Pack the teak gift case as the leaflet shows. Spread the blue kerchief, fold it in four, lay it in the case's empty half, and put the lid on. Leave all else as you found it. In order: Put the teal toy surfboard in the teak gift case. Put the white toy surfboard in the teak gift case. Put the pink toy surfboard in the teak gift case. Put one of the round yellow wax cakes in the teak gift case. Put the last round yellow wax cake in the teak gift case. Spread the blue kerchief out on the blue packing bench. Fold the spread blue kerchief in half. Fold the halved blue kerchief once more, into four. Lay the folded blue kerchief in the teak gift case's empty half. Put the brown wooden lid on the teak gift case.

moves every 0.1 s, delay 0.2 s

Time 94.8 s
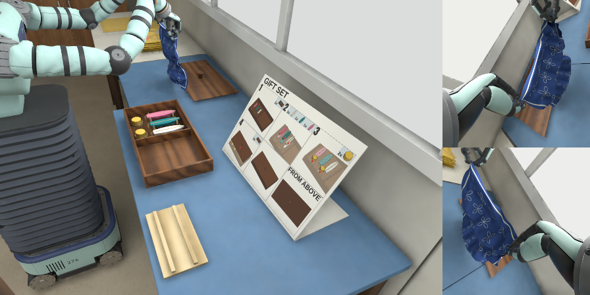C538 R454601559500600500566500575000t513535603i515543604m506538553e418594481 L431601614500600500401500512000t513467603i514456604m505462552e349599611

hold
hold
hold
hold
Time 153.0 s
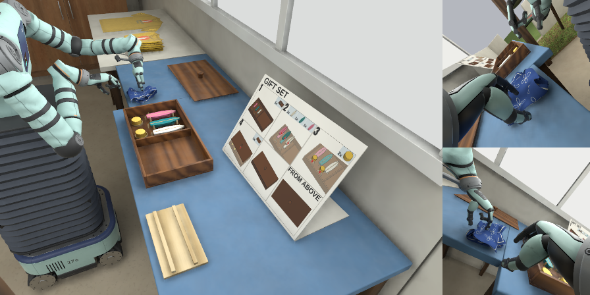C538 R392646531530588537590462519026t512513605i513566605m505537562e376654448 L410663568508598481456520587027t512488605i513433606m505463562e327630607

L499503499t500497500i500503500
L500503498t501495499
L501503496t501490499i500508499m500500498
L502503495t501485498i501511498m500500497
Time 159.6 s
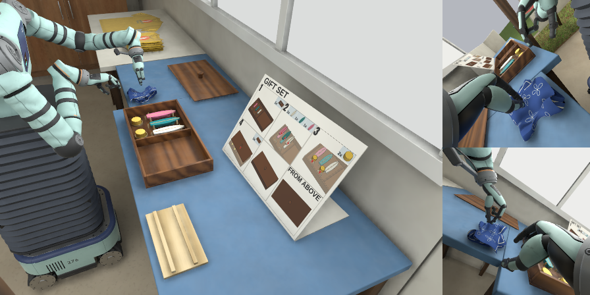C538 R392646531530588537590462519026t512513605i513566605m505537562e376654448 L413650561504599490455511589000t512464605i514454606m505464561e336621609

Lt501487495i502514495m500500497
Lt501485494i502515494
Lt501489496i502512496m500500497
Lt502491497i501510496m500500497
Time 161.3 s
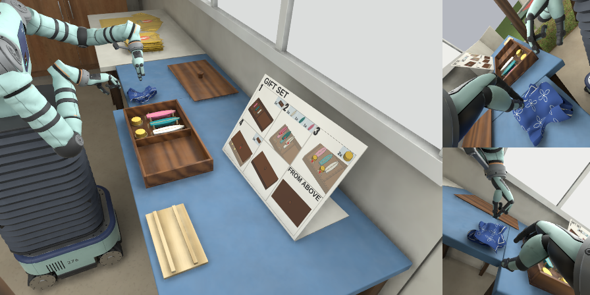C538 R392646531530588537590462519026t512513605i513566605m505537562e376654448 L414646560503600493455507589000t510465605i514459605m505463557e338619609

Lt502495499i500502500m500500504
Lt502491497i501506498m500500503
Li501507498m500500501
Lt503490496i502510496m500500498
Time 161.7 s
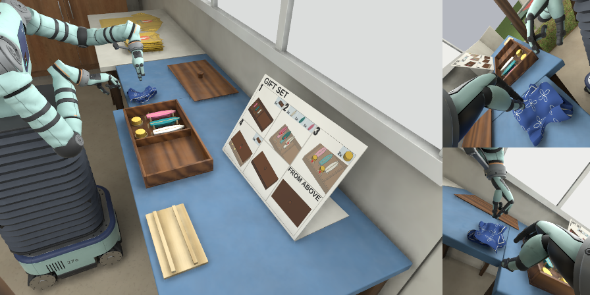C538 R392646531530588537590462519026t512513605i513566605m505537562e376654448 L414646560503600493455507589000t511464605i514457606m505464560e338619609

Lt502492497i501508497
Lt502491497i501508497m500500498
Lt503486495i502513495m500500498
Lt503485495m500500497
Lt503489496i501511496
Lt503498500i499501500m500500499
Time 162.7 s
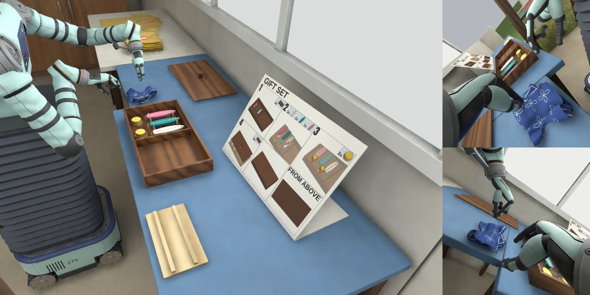C538 R392646531530588537590462519026t512513605i513566605m505537562e376654448 L414646560503600493455507589000t510466605i514458605m505464557e338619609

Lt502495499i500501500m500500502
Lt503488496i502510496m500500499
Lt504484494i503515494m500500497
Lt503488496i502512496
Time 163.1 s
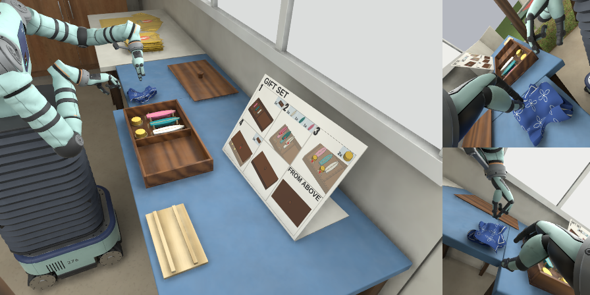C538 R392646531530588537590462519026t512513605i513566605m505537562e376654448 L414646560503600493455507589000t510465605i514457605m505464561e338619609

Lm500500497
Lt504493498i501506498m500500497
Lt504499500i499499501m500499500
Lm500500503
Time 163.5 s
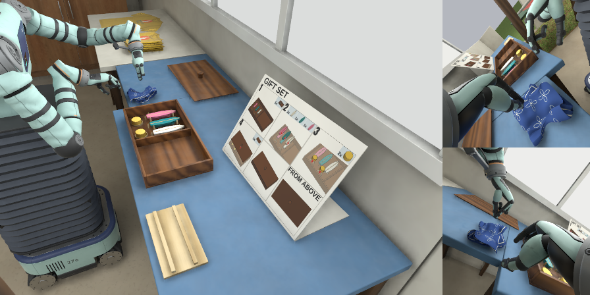C538 R392646531530588537590462519026t512513605i513566605m505537562e376654448 L414646560503600493455507589000t509464605i515460605m505464557e338619609

Lt503496499i500501500m500500504
Lt503493498i501504499
Lt503491497i501506498
Lt503490497i501508497m500500499
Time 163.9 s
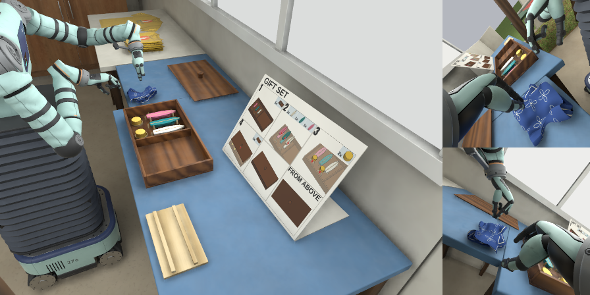C538 R392646531530588537590462519026t512513605i513566605m505537562e376654448 L414646560503600493455507589000t510464605i515458605m505463560e338619609

Lt503490497i501509497m500500498
Lm500500497
Lt504492497i501507497
Lt503498500i499499500m499500500
Lm500500502
Lm500500503
Lm500500503
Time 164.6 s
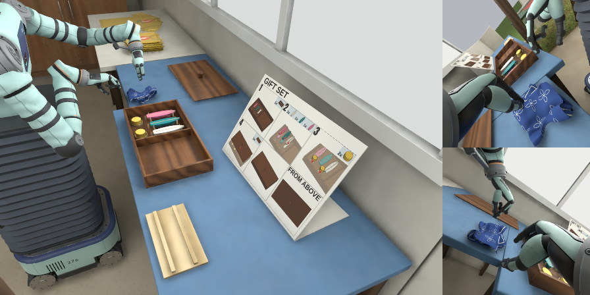C538 R392646531530588537590462519026t512513605i513566605m505537562e376654448 L414646560503600493455507589000t510467606i514459605m505463560e338619609

hold
Lm500500502
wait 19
Lt503496499i500501500
hold
Lt503493498i501504499
Lt503491497i501507497m500500498
Lt503491497i501508497m500500497
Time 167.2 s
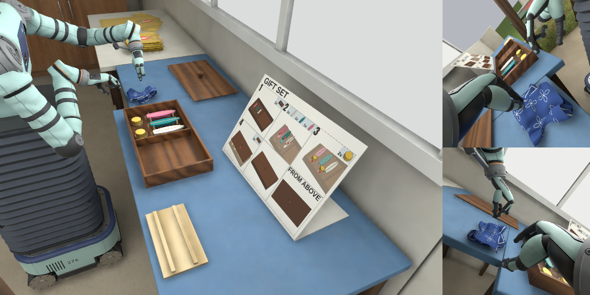C538 R392646531530588537590462519026t512513605i513566605m505537562e376654448 L414646560503600493455507589000t510465605i514458605m505463562e338619609

Lt503490497i501509497
Lt504486495i502512495m500500497
Lt504488496i502510496m500500497
Lt504491497i502508497
Lt505489497i502509497m500500498
Lt505489496m500499498
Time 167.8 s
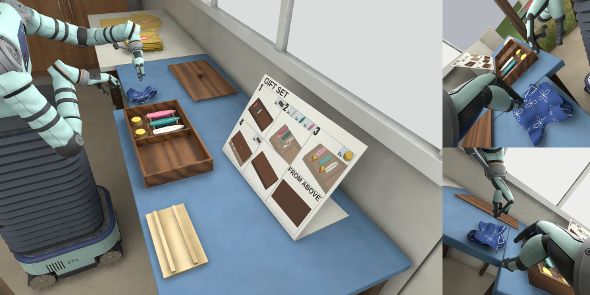C538 R392646531530588537590462519026t512513605i513566605m505537562e376654448 L414646560503600493455507589000t509464605i515459605m505463557e338619609

Lt504492497i500507497
Lt503500500i498499500m500500502
L501498499500497501500m500501504
L502498500501493502500m500501504
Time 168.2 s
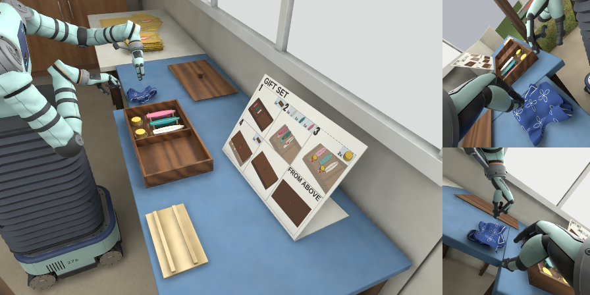C538 R392646531530588537590462519026t512513605i513566605m505537562e376654448 L414646560503600493454507588000t509466605i515460605m505463557e338619609

L503499500501489502500t503498500i499498501m500500503
L504499500501485503500t503501500i499495501m500500503
L505499500502483504500t503503499i499493500e501500498
L505499500502484504500t503499499i500499500m500500502
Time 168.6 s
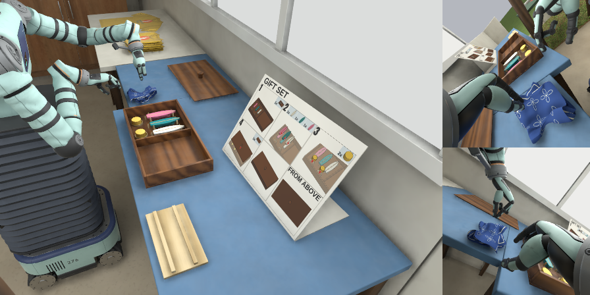C538 R392646531530588537590462519026t512513605i513566605m505537562e376654448 L415646560500600495440504580000t510467605i514457605m505463561e338618610

L505499500502484503500t501504499i499495500
L505499501502483503500t500506500i499494500
L505499501501483503500t500506500
L505498501501483503500t500502500i500498500
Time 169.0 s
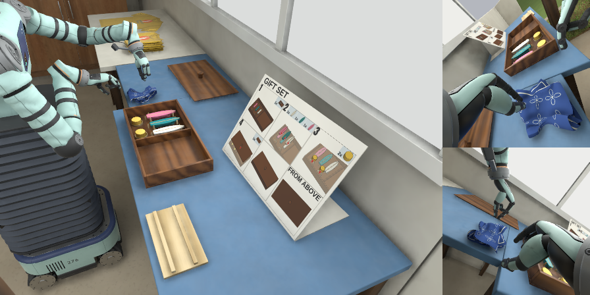C538 R392646531530588537590462519026t512513605i513566605m505537562e376653448 L418646561495600497422498562000t512470604i513452605m505463563e339618609

L505498500502484504500t500505500i499495500
L505499500502484504500
L505499500502483503500
L505499501502483503500i500498500
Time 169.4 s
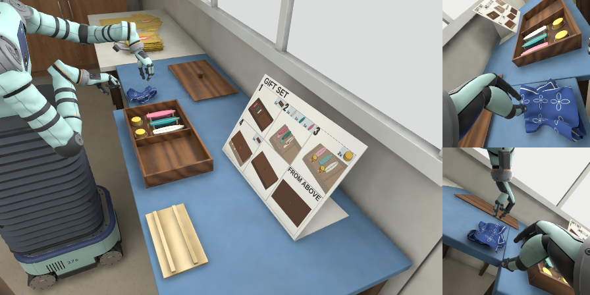C538 R392646531530588537590462519026t512513605i513566605m505537562e376653448 L420646561490599497409492540007t512475604i513447605m505463563e342615609

L505498501502483504500t500505500i500495500
L505498501502484504500
L505499501502484503500
L505499500502483503500
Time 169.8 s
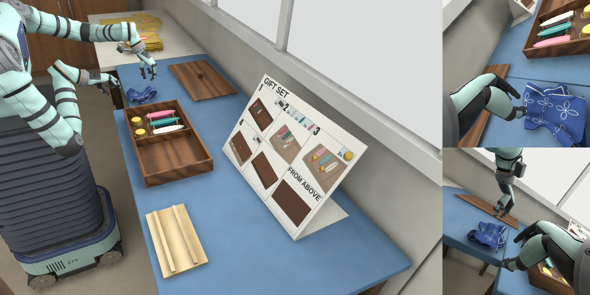C538 R392646531530588537590462519026t512513605i513566605m505537562e376653448 L423647562485599496402486515014t512479604i513442605m505463563e346613607

L505498501502483504500t501504500i500496500
L505498501502484504500i500496500
L505499501502484503500
L504499501502483503500t500502500
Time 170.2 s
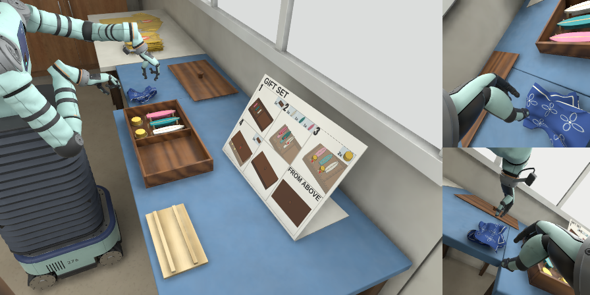C538 R392646531530588537590462519026t512513605i513566605m505537562e376653448 L426647563480598494403479487020t513484604i513438605m505463563e350610604

L504498500502484503500t500505500i500495500
L504499500501485503500
L503499501501489503500
L502498500501493502500
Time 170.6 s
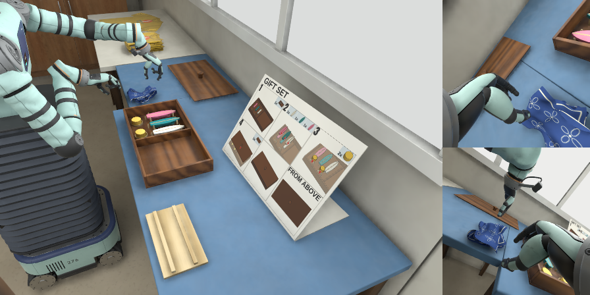C538 R392646531530588537590462519026t512513605i513566605m505537562e376653448 L427647563477597490409475465026t513487604i513434605m505463563e355608601

L501498500501496500500
hold
L499499499500500500500
hold
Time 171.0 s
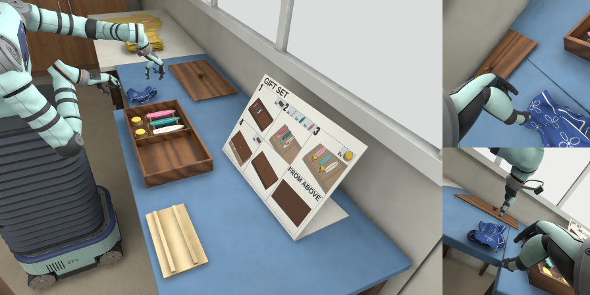C538 R392646531530588537590462519026t512513605i513566605m505537562e376653448 L428647563476597490413474459028t513488604i513432605m505463563e356607600

L499499499
L498506499
L498515499
L498520500
L498522499
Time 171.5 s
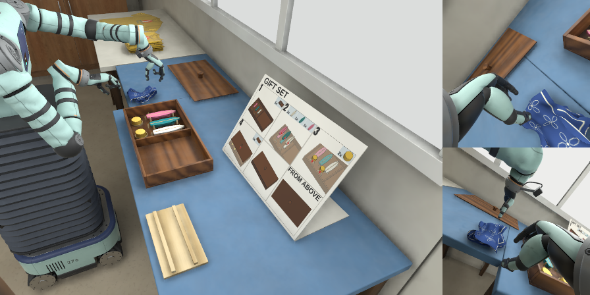C538 R392646531530588537590462519026t512513605i513566605m505537562e376653448 L428651563476597490413474459028t513489604i513432605m505463563e356609600

L498519499
L498515499
L498513499
L498511499
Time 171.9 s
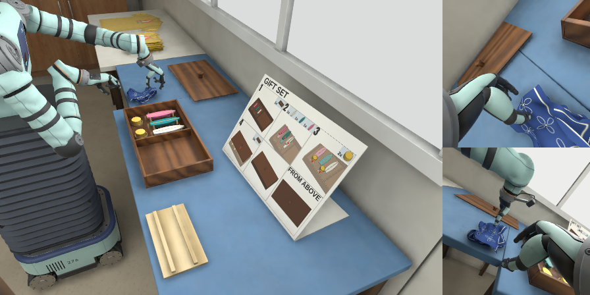C538 R392646531530588537590462519026t512513605i513566605m505537562e376653448 L428660563476597490413474459028t513489604i513432605m505463563e354613598

L498506499
Lt500497500i500502500
L497500498
L496501498t500493500i500507500m500500498
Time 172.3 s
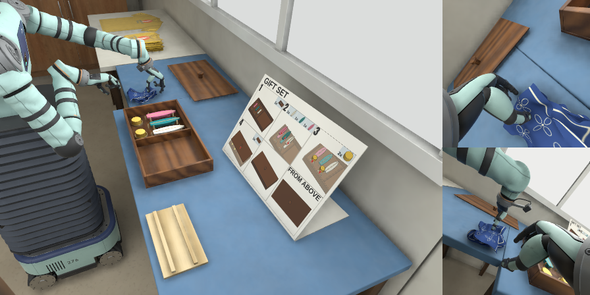C538 R392646531530588537590462519026t512513605i513566605m505537562e376653448 L427663563476597490413474459027t513488604i513432605m505463563e353615598

L495501498t500489499i501511499m500500497
L494501497t500489498i501511498
L494501497t501488498i502512498m500500497
L495500498t501493499i501507499m500500497
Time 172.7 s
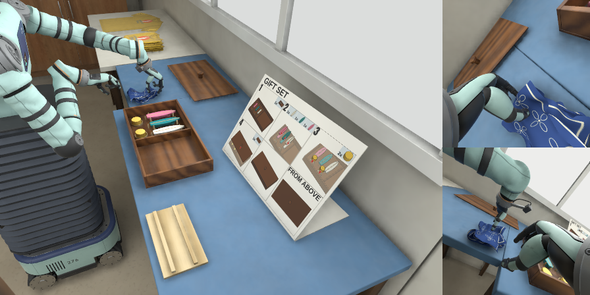C538 R392646531530588537590462519026t512513605i513566605m505537562e376653448 L426664562476597490412474459013t513478604i513442604m505463560e353616598

L495499498t500493499i500507499
L495499498t499504502i498497502m500500504
L496499498t499502502i499498502
L498499499t499501502i499499502
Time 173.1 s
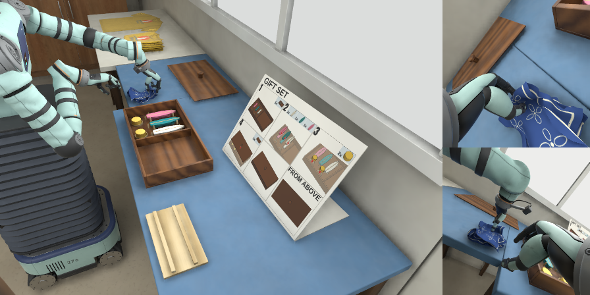C538 R392646531530588537590462519026t512513605i513566605m505537562e376653448 L424664561476597490413474459004t513472603i513448604m505464560e352616599

Lt500499500i500499500
Lt501493498i501506498m500500499
Lt501487496i502511496m500500497
Lt501487496i502512497
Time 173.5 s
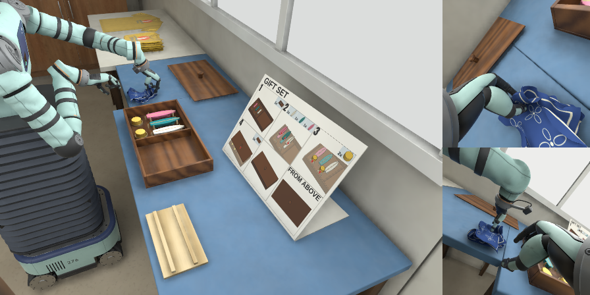C538 R392646531530588537590462519026t512513605i513566605m505537562e376653448 L423664561476597490413474459002t513471604i513449604m505463562e352617599

Lm500500497
L499497499m500500497
L499492499t501491497i501507497
L498487499m500500497
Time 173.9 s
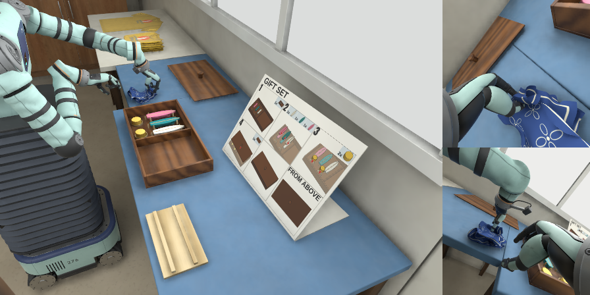C538 R392646531530588537590462519026t512513605i513566605m505537562e376653448 L423664561476597490413474459000t513467603i514455604m505463557e352617599

L498484499
L498483499m500500498
L497483499m500500498
L497482498500500499500i501508497
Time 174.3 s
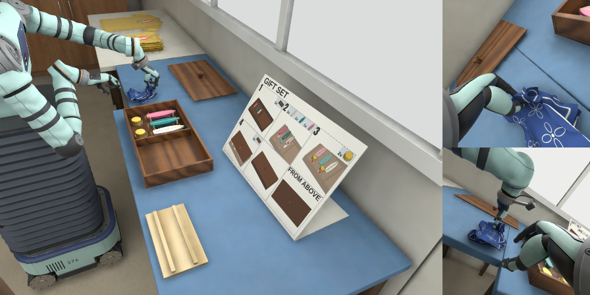C538 R392646531530588537590462519026t512513605i513566605m505537562e376653448 L423658561476597490413474459000t513466603i514455603m505463555e352614600

L495479498501500497500m500499498
L493475497502500495500
L493472497503500494500e499493506
L493472497503500494500
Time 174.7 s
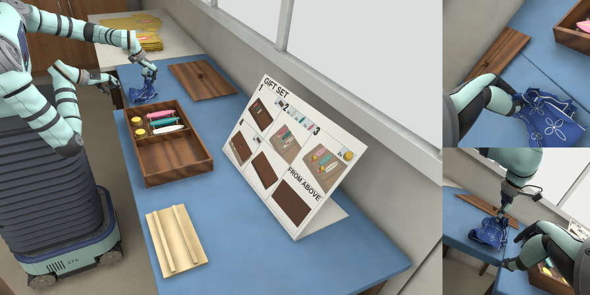C538 R392646531530588537590462519026t512513605i513566605m505537562e376653448 L421650560481598491411479459000t513466603i514455604m505462553e352610603

L493476497503500494500
L495481498502500495500
L497488498501500498500
hold
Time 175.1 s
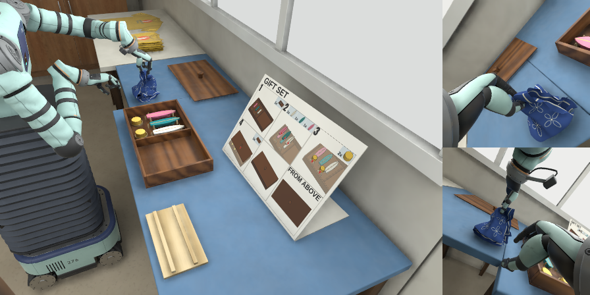C538 R392646531530588537590462519026t512513605i513566605m505537562e376653448 L419640559490599495410489458000t513466603i514455604m505462553e352607605

hold
hold
hold
hold
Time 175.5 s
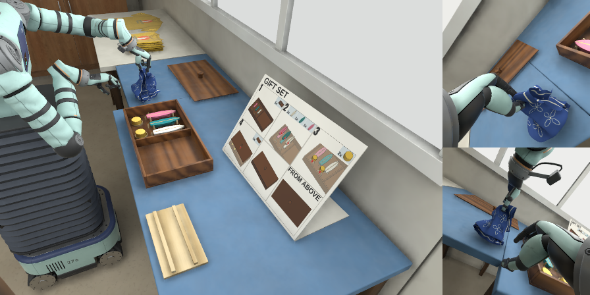C538 R392646531530588537590462519026t512513605i513566605m505537562e376653448 L419639559490599496410489458000t513466603i514455604m505462553e352606605

hold
hold
hold
hold
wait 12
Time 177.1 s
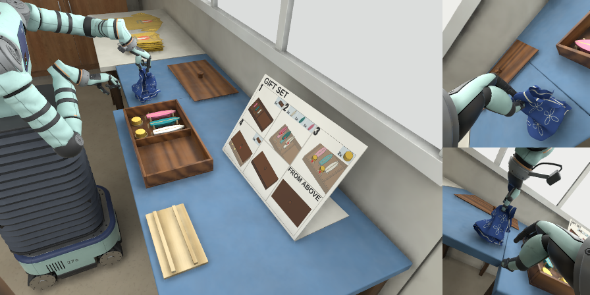C538 R392646531530588537590462519026t512513605i513566605m505537562e376653448 L419639559490599496410489458000t513466603i514455604m505462553e352606605

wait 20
L503507501499500502500
L506516503498500505500
L508519503497500508500
L509520503497500509500
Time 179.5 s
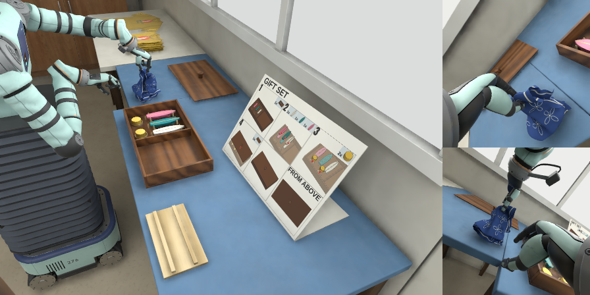C538 R392646531530588537590462519026t512513605i513566605m505537562e376653448 L420641560487599494410486458000t513466603i514455604m505462553e352608604

L510519503496500509500
L510518504495500510500
L508515503496500509500
L506513502497500507500
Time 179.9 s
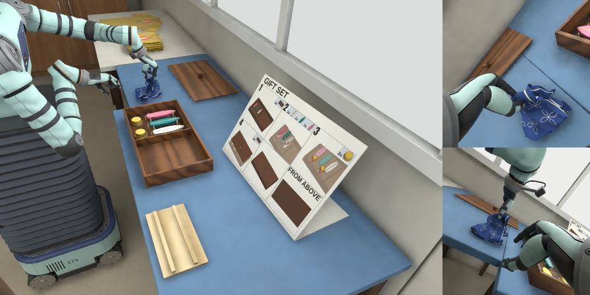C538 R392646531530588537590462519026t512513605i513566605m505537562e376653448 L424652562471595487414468460000t513466603i514455604m505462553e355610600

L505512502498500506500
L504512502498500506500
L504512502498500505500
L503510501498500504500
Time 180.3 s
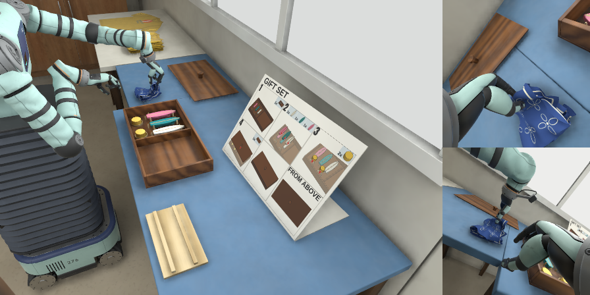C538 R392646531530588537590462519026t512513605i513566605m505537562e376653448 L427658563460590483418457461000t513466603i514455604m505462553e358611595

Lt500497499i500502499m500500502
L499500499t500508501i500492501m500501504
Lt500515501i499486501m500502507
Lt500516501i499486501m500501507
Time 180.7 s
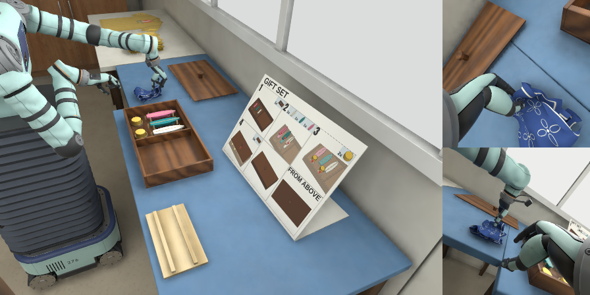C538 R392646531530588537590462519026t512513605i513566605m505537562e376653448 L428661563457588482420453462000t513467603i514453604m506463555e359611593

Lt500510501i499491501
Lm500499503
hold
L500496500
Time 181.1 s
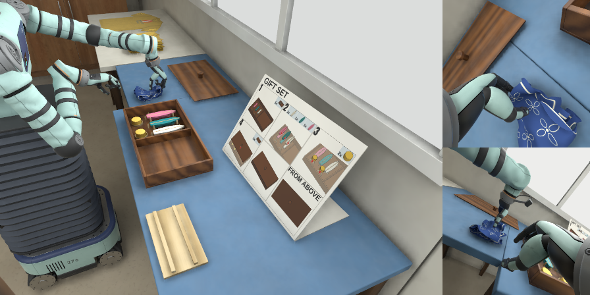C538 R392646531530588537590462519026t512513605i513566605m505537562e376653448 L428661563457588482420453462017t513482605i513440605m506464561e359612593

L503488501
L506480503
L505476503500501499500
L502477502500503498500
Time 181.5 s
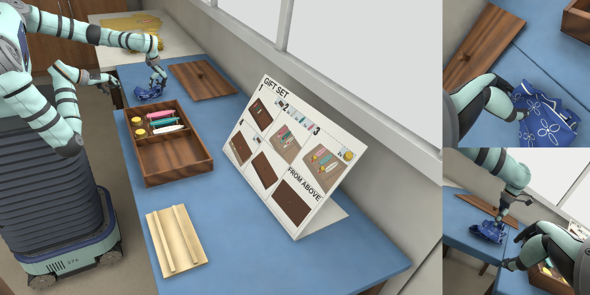C538 R392646531530588537590462519026t512513605i513566605m505537562e376653448 L429658564457588482420453462018t513482605i513439605m506463562e361609593

L499482501499508495500
L495488501498513493500
L493490500498515492500
L492490500498515491500
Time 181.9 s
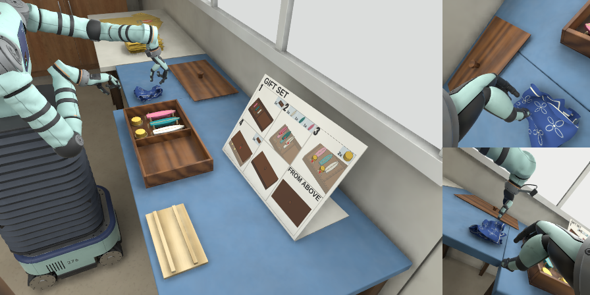C538 R392646531530588537590462519026t512513605i513566605m505537562e376653448 L430650565462591485413459473018t513482605i513439605m506463562e359607597

L490491500498515491500
L490491500497515491500
L489492500497515491500
L488493500498515491500
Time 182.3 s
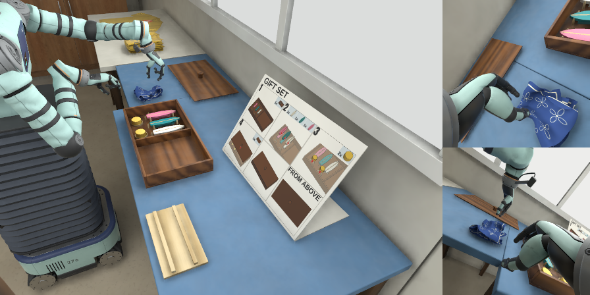C538 R392646531530588537590462519026t512513605i513566605m505537562e376653448 L427647565471595490405470492018t513482605i513439605m506463562e352611603

L489494499498515493500
L490496499498516494500
L491497499499517495500
L491497499500517496500t500502500i500498500e492507501
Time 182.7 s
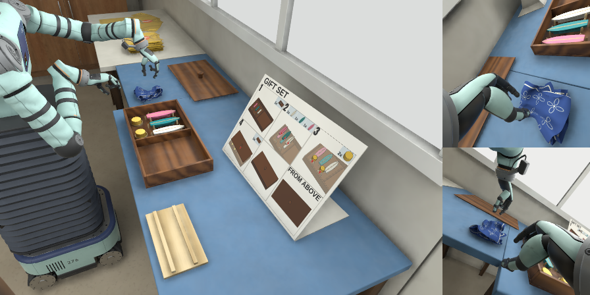C538 R392646531530588537590462519026t512513605i513566605m505537562e376653448 L422644565481598493403483516018t513482605i513439605m506463562e344614608

L491497498500517497500
L490497498499517497500
L490498499499518496500t500505500i500496500
L490498499500517496500t500502500i500498500
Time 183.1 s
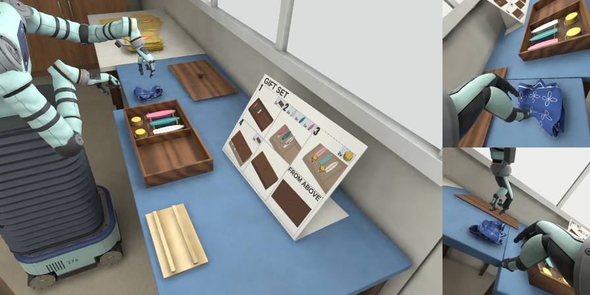C538 R392646531530588537590462519026t512513605i513566605m505537562e376653448 L418644565487599497411490544021t513484605i513437605m506463562e341616609

L490499499500517496500
L490499499500518496500t500502500i500498500
L489499498500517497500
L489498498499517497500
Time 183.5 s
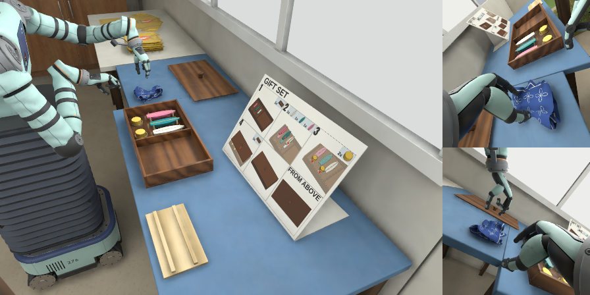C538 R392646531530588537590462519026t512513605i513566605m505537562e376653448 L414644565493600500426495567024t513486605i513435605m506463562e337618610

L490498499499517497500
L491499500500515497500
L493499499500512497500
L495499499500508498500
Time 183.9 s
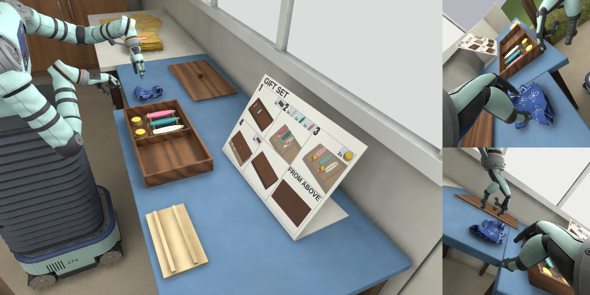C538 R392646531530588537590462519026t512513605i513566605m505537562e376653448 L411643565498600500443499582027t513488605i513434605m506463562e335619611

L497498499500504499500
L498498499
hold
hold
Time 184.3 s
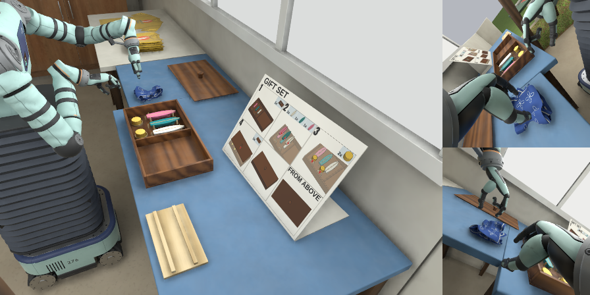C538 R392646531530588537590462519026t512513605i513566605m505537562e376653448 L409644565501600500451500587027t513488605i513434605m506463562e334619611

hold
L500506502498502499500e498509496
L500514506495505498500t500502500i500498500e494516493
L499520509492507497500t500504500i500496500
L499523510491508496500
